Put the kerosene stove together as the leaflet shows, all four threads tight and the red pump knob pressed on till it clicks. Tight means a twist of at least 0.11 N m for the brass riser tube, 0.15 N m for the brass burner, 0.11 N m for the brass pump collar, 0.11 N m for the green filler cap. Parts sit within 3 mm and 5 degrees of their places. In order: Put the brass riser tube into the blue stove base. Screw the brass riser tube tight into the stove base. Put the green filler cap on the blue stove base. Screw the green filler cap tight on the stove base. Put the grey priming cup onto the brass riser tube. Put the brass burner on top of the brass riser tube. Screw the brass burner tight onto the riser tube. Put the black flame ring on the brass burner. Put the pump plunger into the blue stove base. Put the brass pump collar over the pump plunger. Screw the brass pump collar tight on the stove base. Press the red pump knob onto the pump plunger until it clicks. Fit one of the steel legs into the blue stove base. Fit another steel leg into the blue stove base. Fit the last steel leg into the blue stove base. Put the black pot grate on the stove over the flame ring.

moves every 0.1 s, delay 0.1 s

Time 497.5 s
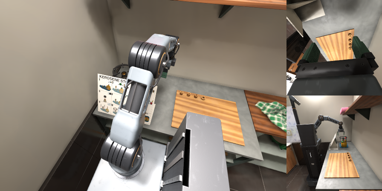C552 R537631402500600500534500594094e505555329 E425552

hold
hold
hold
hold
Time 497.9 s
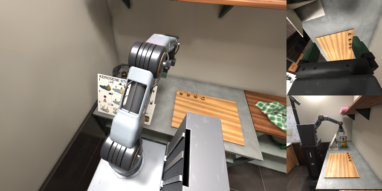C552 R537631402500600500534500594094e505555329 E425552

hold
hold
hold
hold
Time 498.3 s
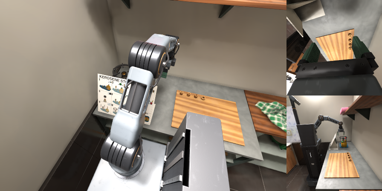C552 R537631402500600500534500594094e505555329 E425552

done
